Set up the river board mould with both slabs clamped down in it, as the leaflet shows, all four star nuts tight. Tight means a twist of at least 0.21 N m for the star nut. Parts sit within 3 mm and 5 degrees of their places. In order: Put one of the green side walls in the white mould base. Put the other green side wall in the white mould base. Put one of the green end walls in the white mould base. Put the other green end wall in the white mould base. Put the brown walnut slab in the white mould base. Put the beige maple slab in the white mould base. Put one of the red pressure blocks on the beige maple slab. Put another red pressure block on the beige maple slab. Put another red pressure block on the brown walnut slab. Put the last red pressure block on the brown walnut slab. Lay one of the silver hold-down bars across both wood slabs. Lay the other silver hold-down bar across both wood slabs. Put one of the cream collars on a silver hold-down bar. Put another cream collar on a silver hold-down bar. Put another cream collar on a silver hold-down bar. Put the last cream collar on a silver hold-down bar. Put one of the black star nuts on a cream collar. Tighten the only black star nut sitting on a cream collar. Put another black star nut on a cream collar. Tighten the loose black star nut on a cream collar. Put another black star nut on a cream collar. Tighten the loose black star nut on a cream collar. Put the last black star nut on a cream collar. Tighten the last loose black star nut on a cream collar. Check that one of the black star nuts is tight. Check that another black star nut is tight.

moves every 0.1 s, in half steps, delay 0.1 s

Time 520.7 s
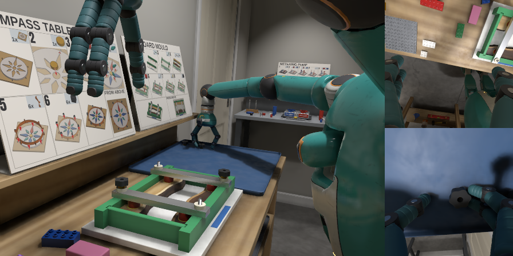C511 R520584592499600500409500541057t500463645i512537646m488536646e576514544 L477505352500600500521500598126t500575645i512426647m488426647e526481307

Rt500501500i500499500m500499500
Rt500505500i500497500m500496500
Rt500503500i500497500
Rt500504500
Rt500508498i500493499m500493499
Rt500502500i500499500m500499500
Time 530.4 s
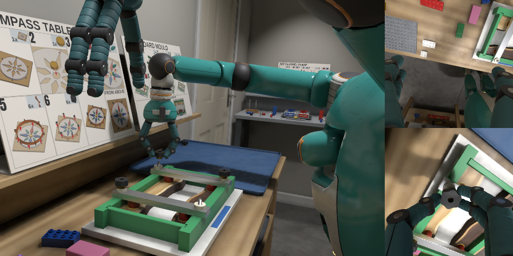C511 R480560464500600500597500523022t500481645i512520646m488519646e539506510 L477505352500600500521500598126t500575645i512426647m488426647e526481307

R500500500
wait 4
R500502500
R498502501
R497504499
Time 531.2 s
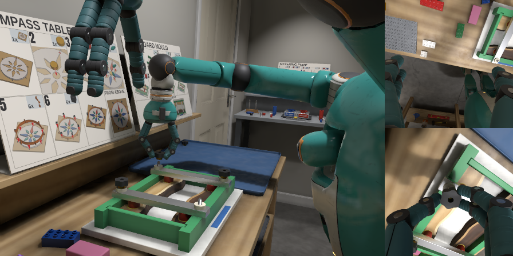C511 R480560464500600500597500523022t500481645i512520646m488519646e539506510 L477505352500600500521500598126t500575645i512426647m488426647e526481307

R497504499
R497502499
hold
R500500500
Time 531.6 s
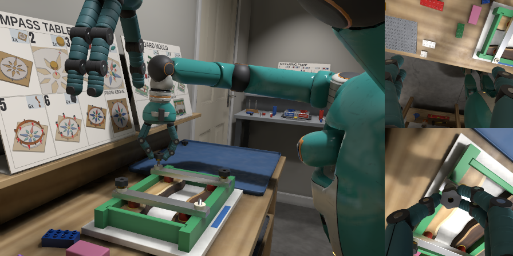C511 R479561464500600500597500523022t500481645i512520646m488519646e539506509 L477505352500600500521500598126t500575645i512426647m488426647e526481307

Ri500489496m500490497
hold
R500500500499500498500
R500502500
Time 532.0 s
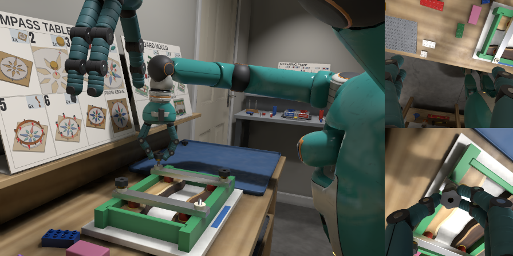C511 R479561464500600500597500523022t500481645i512520646m488519646e539506509 L477505352500600500521500598126t500575645i512426647m488426647e526481307

R499506498
R500506500
R500504500
R500502500
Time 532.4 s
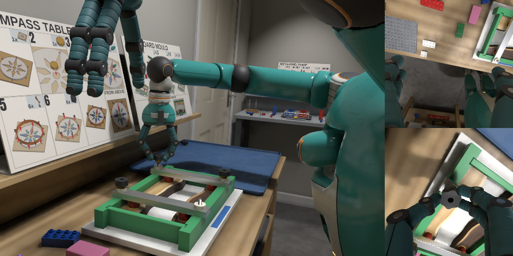C511 R479562463500600499597500523022t500481645i512520646m488519646e539507509 L477505352500600500521500598126t500575645i512426647m488426647e526481307

R502502499
R502504499
R500504500
hold
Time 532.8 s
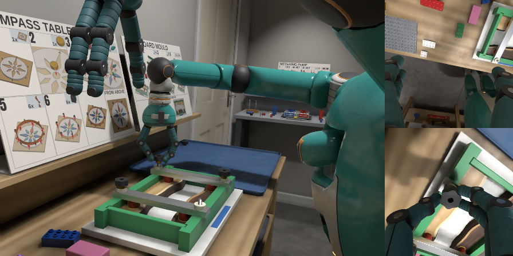C511 R480562463500600499597500523022t500481645i512520646m488519646e539507509 L477505352500600500521500598126t500575645i512426647m488426647e526481307

R499504498
R500504500
R500504500
R500502500
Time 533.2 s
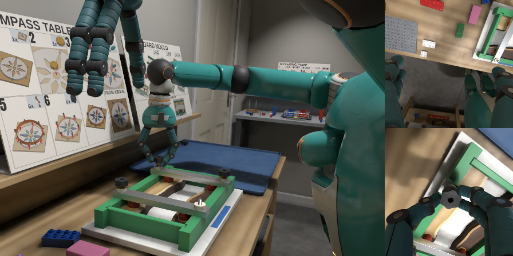C511 R480563463500600500597500523022t500481645i512520646m488519646e539508509 L477505352500600500521500598126t500575645i512426647m488426647e526481307

R500502500
R500502500
hold
R500504500
hold
R500500500
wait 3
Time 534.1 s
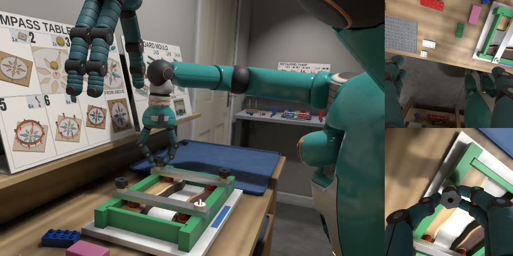C511 R480563463500600499597500523022t500481645i512520646m488519646e539508509 L477505352500600500521500598126t500575645i512426647m488426647e526481307

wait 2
R500500500500506500500
R498502501500526500500
R498502501500550500500
R498502501502572499500
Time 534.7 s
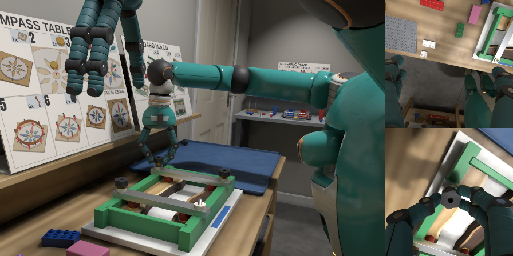C511 R480563463500600499599500514022t500481645i512520646m488519646e539508509 L477505352500600500521500598126t500575645i512426647m488426647e526481307

R498502501502584499500
R500502500500588500500
R500502500501588502500
R500502500500588500500
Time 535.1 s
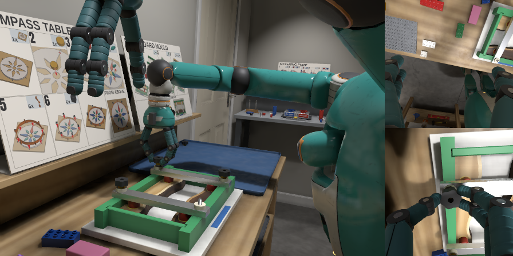C511 R480564464501600500589499455022t500481645i512520646m488519646e539509509 L477505352500600500521500598126t500575645i512426647m488426647e526481307

R500502500500590500500
R500502500500590500500
R500502500500590500500
R500502500500590500500
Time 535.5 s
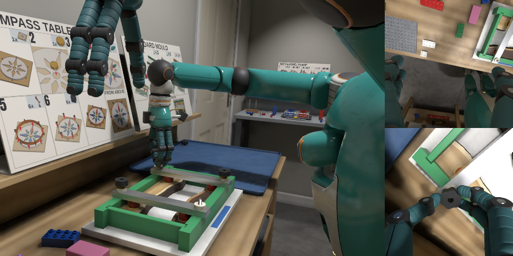C511 R480564464500600500542500409022t500481645i512520646m488519646e539509510 L477505352500600500521500598126t500575645i512426647m488426647e526481307

R497502499500588500500
R497502499500588500500
R499502498500588500500
R497502499500588500500
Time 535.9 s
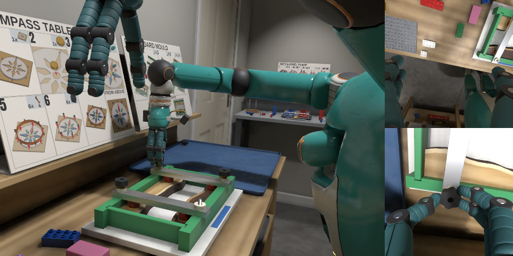C511 R480564464500600500475500403022t500481645i512520646m488519646e539510510 L477505352500600500521500598126t500575645i512426647m488426647e526481307

R497502499500590500500
R497502499501588502500
R497502499501588502500
R497502499500590500500i500491498m500492498
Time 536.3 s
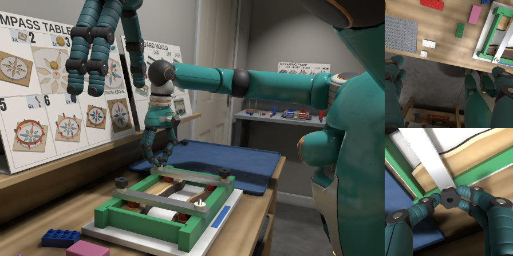C511 R481564464500600500420500440022t500480645i512519646m488519646e539511510 L477505352500600500521500598126t500575645i512426647m488426647e526481307

R497504499500590500500
R498504501500588500500
R498502501500588500500
R497502499500590500500
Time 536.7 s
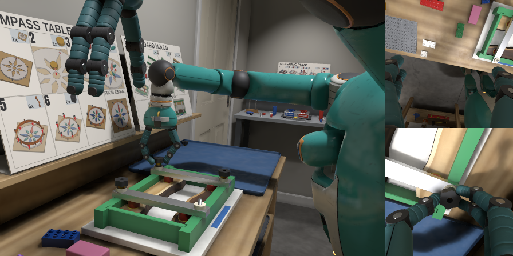C511 R481564464500600500400500503022t500480645i512519646m488519646e539512510 L477505352500600500521500598126t500575645i512426647m488426647e526481307

R497504499500590500500
R497504499500590500500
R497502499500588500500
R498502501500588500500
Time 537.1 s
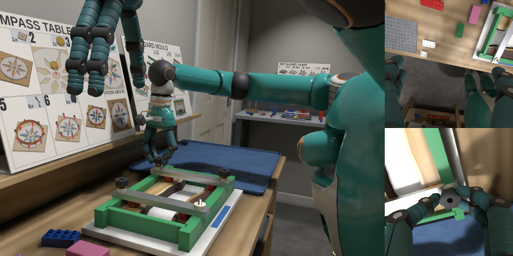C511 R481564463500600500425500566022t500480645i512519646m488519646e539513509 L477505352500600500521500598126t500575645i512426647m488426647e526481307

R498502501500590500500
R498504501500590500500
R498504501500588500500
R498502501502584499500
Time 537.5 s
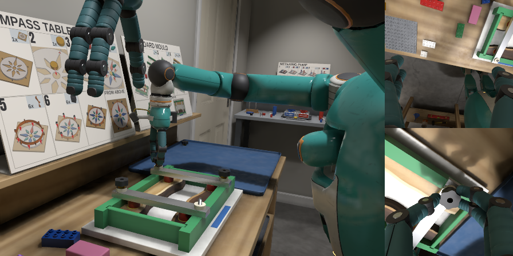C511 R480564463500600500482500598022t500480645i512519646m488519646e539514509 L477505352500600500521500598126t500575645i512426647m488426647e526481307

R498502501502572499500
R498502501500554500500
R498502501500526500500
hold
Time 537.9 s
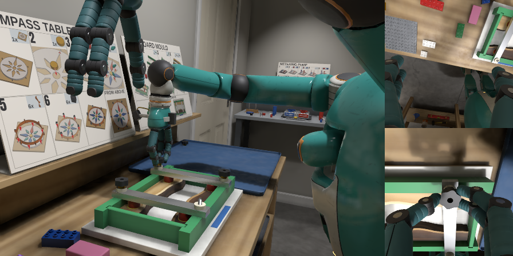C511 R480564463500600500536500593022t500481645i512519646m488519647e538515509 L477505351500600500521500598126t500575645i512426647m488426647e526481307

hold
R498504501500500500500t500508497i500494498m500494498
Rt500501500i500499500m500499500
Rt500499500i500501500m500501500
Rt500497500i500503500m500503500
Rt500497500i500504500m500504500
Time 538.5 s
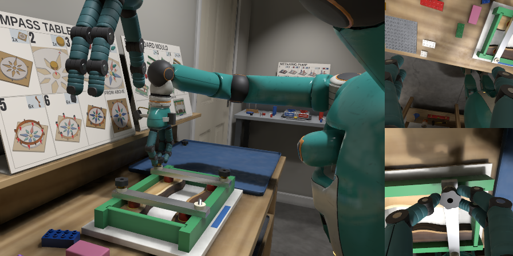C511 R480564463500600500539500592024t500479646i512520646m488520647e538515509 L477505352500600500521500598126t500575645i512426647m488426647e526481307

R500500500t500494500i500506500m500507500
Rt500494500i500506500
Ri500504500
hold
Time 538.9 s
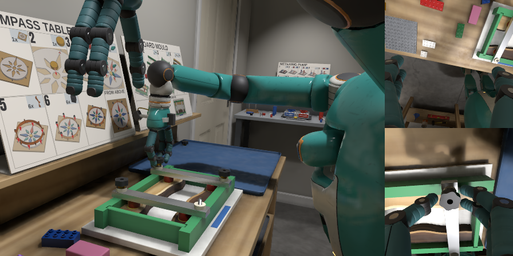C511 R480564463500600500539500592035t500474646i512525647m488526647e538516509 L477505352500600500521500598126t500575645i512426647m488426647e526481307

hold
R500502500500498500500
R500502500500490500500
R500502500500478500500
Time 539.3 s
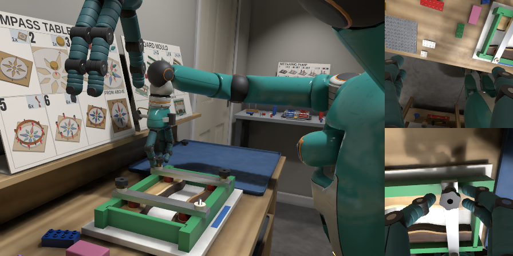C511 R480564463500600500537500593039t500472645i512527647m488528647e538516509 L477505352500600500521500598126t500575645i512426647m488426647e526481307

R500500500500460500500
R500500500500438500500
R500500500500414500500e502492504
R503500501500400500500
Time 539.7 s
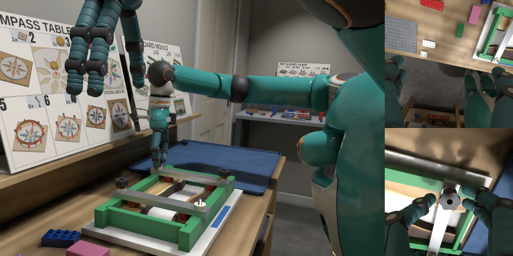C511 R480564463500600500499500600039t500472645i512527647m488528647e538516509 L477505352500600500521500598126t500575645i512426647m488426647e526481307

R501498502500394500500
R501500502499392498500
R501502502499392498500
R501502502500394500500e502494504
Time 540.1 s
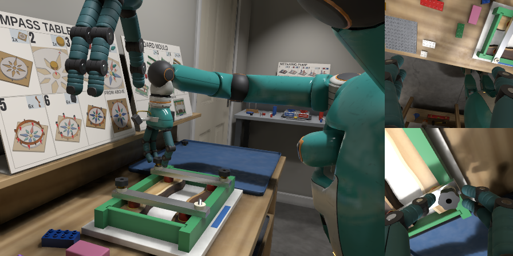C511 R480564463500600500427500568039t500472645i512527647m488528647e538515509 L477505352500600500521500598126t500575645i512426647m488426647e526481307

R501500502498392501500
R498498501500392500500
R498500501500392500500
R500500500500392500500
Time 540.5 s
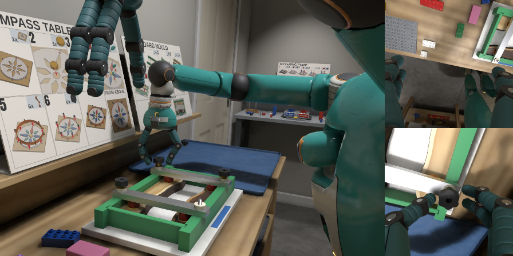C511 R480564464500600500400500493039t500472645i512527647m488528647e539514510 L477505352500600500521500598126t500575645i512426647m488426647e526481307

R499502503500392500500e501494502
R498500501500394500500
R500498500500394500500
R500500500500392500500
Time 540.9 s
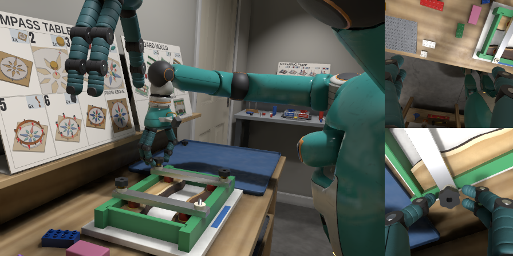C511 R480564464500600500437500422039t500472645i512527647m488528647e539513510 L477505352500600500521500598126t500575645i512426647m488426647e526481307

R498500501500392500500
R497500499500394500500e498494496
R499500498500394500500
R499500498500392500500
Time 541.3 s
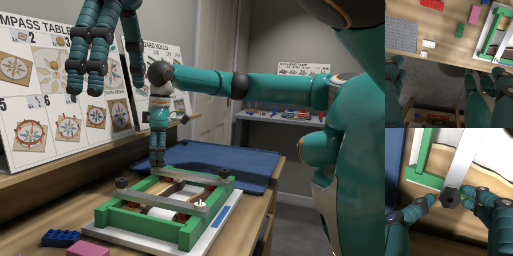C511 R480564464500600500514500401039t500472645i512527647m488528647e539513510 L477505352500600500521500598126t500575645i512426647m488426647e526481307

R500502500500392500500
R500500500500392500500
R499500498500392500500e499492498
R499500498500392500500
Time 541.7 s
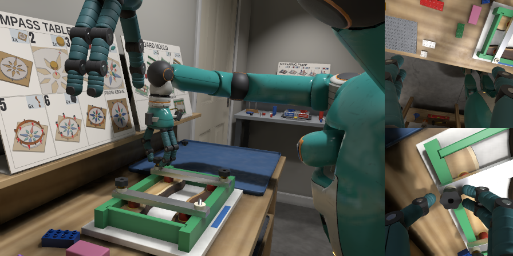C511 R480564464500600500583499444039t500472645i512527647m488528647e539514509 L477505352500600500521500598126t500575645i512426647m488426647e526481307

R499500498500394500500
R499502498500400500500
R500500500500418500500
R500500500500444500500
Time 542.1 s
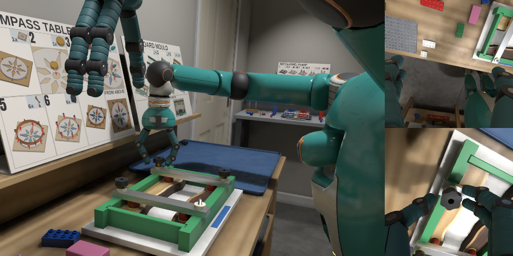C511 R479564464501600500599499517039t500472645i512527647m488528647e538513509 L477505352500600500521500598126t500575645i512426647m488426647e526481307

R502500499500472500500
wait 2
Rt500502500i500498500m500497500
Rt500505500i500495500m500494500
hold
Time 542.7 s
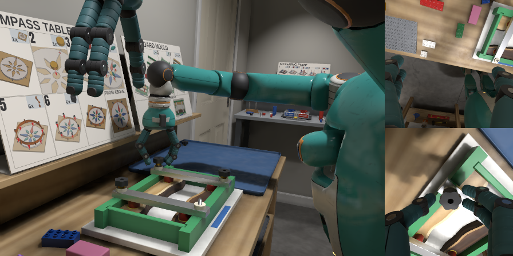C511 R480564463501600500594499535039t500472645i512527647m488527647e538513509 L477505352500600500521500598126t500575645i512426647m488426647e526481307

Rt500505500i500495500m500494500
Rt500505500i500495500m500494500
Rt500505500i500495500m500494500
Rt500505500i500498500m500500499
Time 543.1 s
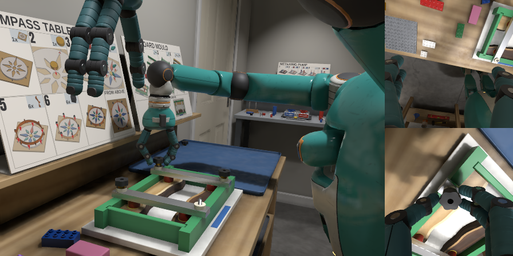C511 R480564463501600500594499535027t500478645i512522647m488521647e538513509 L477505352500600500521500598126t500575645i512426647m488426647e526481307

Rt500503499i500498499m500496499
Rt500507497i500494498m500493497
Rt500510496i500492497m500490497
Rt500507497i500493498m500492497
Rt500508497m500492498
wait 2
R498498501500526500500
R498498501500554500500e500494500
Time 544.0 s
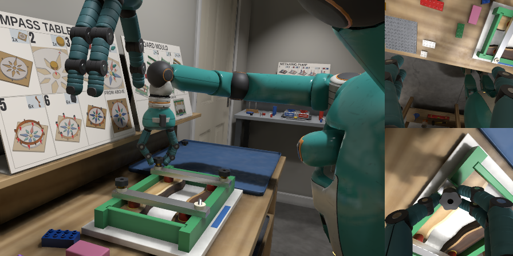C511 R480564463501600500595499533024t500480645i512520646m488520647e538513509 L477505352500600500521500598126t500575645i512426647m488426647e526481307

R498500501501578502500
R498500501501598502500
R498498501500606500500i500493498m500491497
R498498501500606500500t500509497i500492498m500490497e501498502
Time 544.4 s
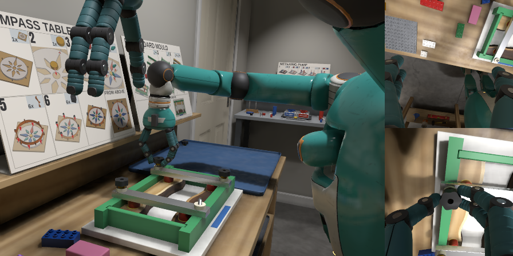C511 R480564464500600500595500469023t500480645i512520646m488520647e538513509 L477505352500600500521500598126t500575645i512426647m488426647e526481307

R498500501500608500500t500510497i500491498m500489497
R498498501500608500500t500511496i500490497
R498498501500606500500
R500500500501606502500e503496501
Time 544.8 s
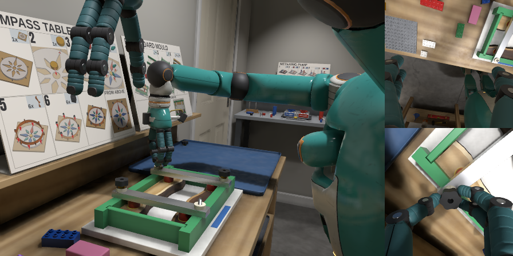C511 R480564464501600500543500410023t500480645i512520647m488519647e538513509 L477505352500600500521500598126t500575645i512426647m488426647e526481307

R500500500501608502500
R498500501500608500500
R497500499500608500500
R497498499500608500500
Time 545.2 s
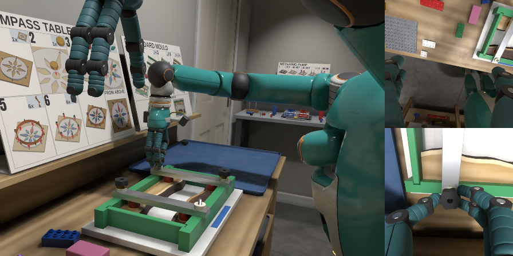C511 R480564464500600500463500407023t500480645i512520646m488519647e539514509 L477505352500600500521500598126t500575645i512426647m488426647e526480307

R498498501500608500500e499496503
R498498501501608502500
R500498500501608502500i500492497m500493497
R497498499500608500500
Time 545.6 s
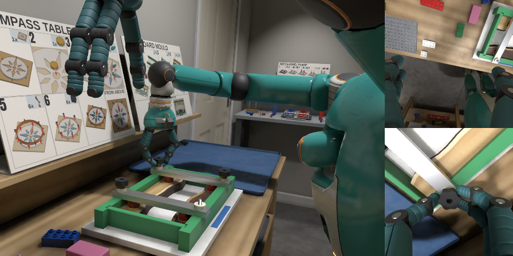C511 R480564464500600500407500463023t500479645i512519646m488518647e539514510 L477505352500600500521500598126t500575645i512426647m488426647e526481307

R497498499500608500500
R498498501500608500500e502496499
R498498501500606500500
R498498501501606502500
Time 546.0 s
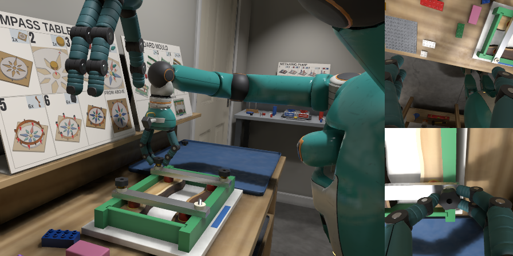C511 R480564463500600500410500543023t500479645i512519646m488518646e539514509 L477505352500600500521500598126t500575645i512426647m488426647e526481307

R497498499501608502500
R497498499500610500500
R497498499500608500500e497498499
R497498499500604500500
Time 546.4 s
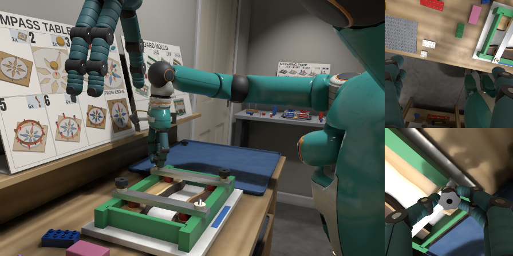C511 R480565463500600500471500596023t500479645i512519646m488518646e539515509 L477505352500600500521500598126t500575645i512426647m488426647e526480307

R497498499500586500500
R497498499500564500500
R500498500500536500500
R500498500501512502500
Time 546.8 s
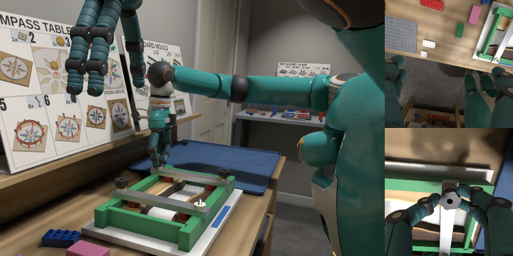C511 R480565463501600500528500596023t500480645i512519646m488519646e538516509 L477505352500600500521500598126t500575645i512426647m488426647e526481307

Rt500510496i500493498m500493498
R498498501500500500500t500508498i500495499m500494499
hold
Rt500509497i500494498
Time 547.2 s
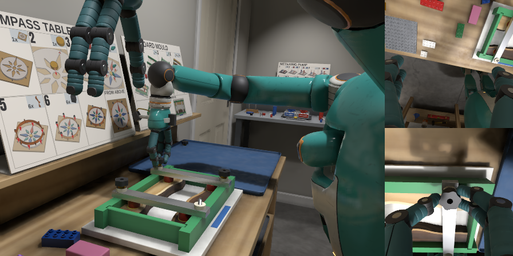C511 R480564463500600500530500595023t500480645i512520646m488519647e538516509 L477505352500600500521500598126t500575645i512426647m488426647e526481307

Rt500507497i500495498m500495498
Rt500502499i500498499m500498499
R500498500t500499500i500501500m500501500
Rt500498500i500502500m500502500
Rt500497500i500504500m500504500
Rt500496500i500505500m500504500
Rt500494500i500505500m500507500
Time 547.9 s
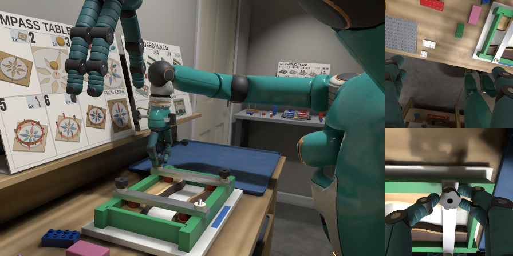C511 R480564463500600500530500595028t500477645i512522646m488522647e538516509 L477505352500600500521500598126t500575645i512426647m488426647e526481307

Ri500504500m500505500
hold
hold
R500500500500496500500
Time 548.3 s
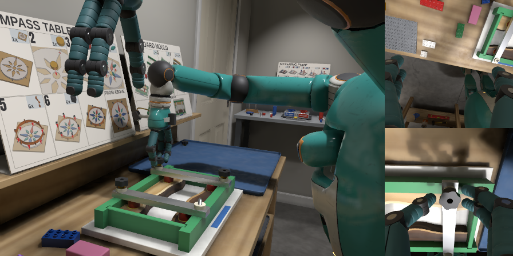C511 R480564463500600500530500595039t500472645i512527646m488527647e538516509 L477505352500600500521500598126t500575645i512426647m488426647e526481307

R500500500500474500500
R500500500500450500500
R500500500500424500500e501492502
R501500502500404500500
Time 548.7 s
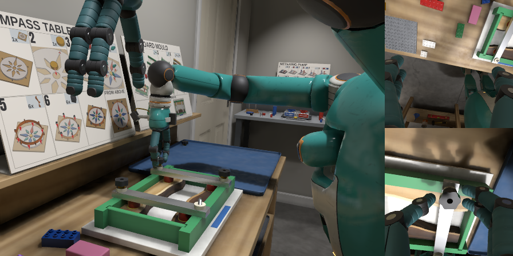C511 R480564463500600500511500599039t500471645i512527646m488528647e538516509 L477505352500600500521500598126t500575645i512426647m488426647e526481307

R501500502500394500500
R501502502500394500500
R500500500500394500500
R500498500500396500500e500492500
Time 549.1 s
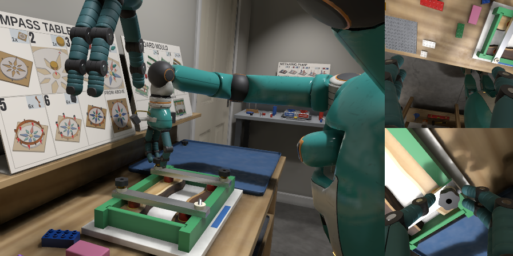C511 R480564463500600500438500578039t500471645i512527646m488528647e538515509 L477505352500600500521500598126t500575645i512426647m488426647e526481307

R500498500500394500500
R501498502500394500500
R501502502499394498500
R499500503500392500500
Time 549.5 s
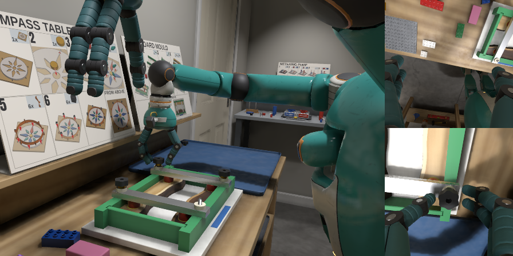C511 R480564464500600500400500510039t500471645i512527646m488528647e539514510 L477505352500600500521500598126t500575645i512426647m488426647e526481307

R498500501500392500500e500494500
R498500501500394500500
R498500501500394500500
R498500501500394500500
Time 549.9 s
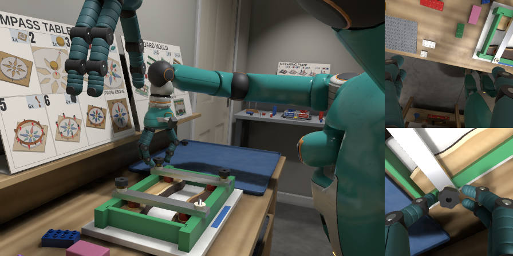C511 R480564464500600500425500434039t500471645i512527646m488528647e539514510 L477505352500600500521500598126t500575645i512426647m488426647e526481307

R498500501500394500500e500494500
R500500500500394500500
R499498498500394500500
R499500498500394500500
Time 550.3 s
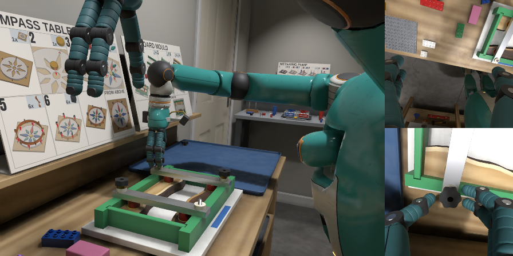C511 R480564464500600500497500400039t500471645i512527646m488528647e539513510 L477505352500600500521500598126t500575645i512426647m488426647e526481307

R499500498500394500500
R499500498500394500500e499494498
R499500498500394500500
R500498500500394500500
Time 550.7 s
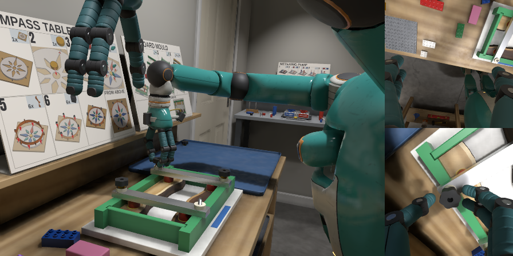C511 R480564464500600500570499429039t500471645i512527646m488528647e538513509 L477505352500600500521500598126t500575645i512426647m488426647e526481307

R500500500500394500500
R500500500500398500500
R501500497500412500500e501494502
R501500497500434500500
